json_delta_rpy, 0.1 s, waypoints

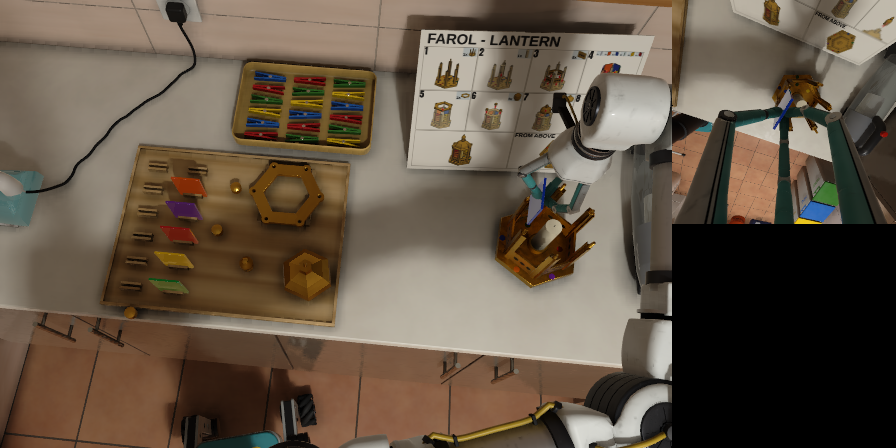R 398 -665 1145, 5 -3 -100, -38 -93 1, 0, tips 0 -9 199, 5 3 199, -4 3 199. Base. Camera 63 -264 2041, 36 -6 -93, -16 -99 0

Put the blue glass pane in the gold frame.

{"arm": {"position": {"x": -0.3, "y": -0.6, "z": -19.6}, "rotation": {"roll": -0.2, "pitch": -0.1, "yaw": 0.2}, "grip": 0.05, "thumb": {"thumb_x": -1.0, "thumb_y": 14.2, "thumb_z": -5.6}, "index": {"index_x": -13.6, "index_y": -11.0, "index_z": -6.9}, "middle": {"middle_x": 13.1, "middle_y": -11.5, "middle_z": -6.9}}, "base": {"forward": 0.0, "left": 0.1, "turn_left": 0.0}}
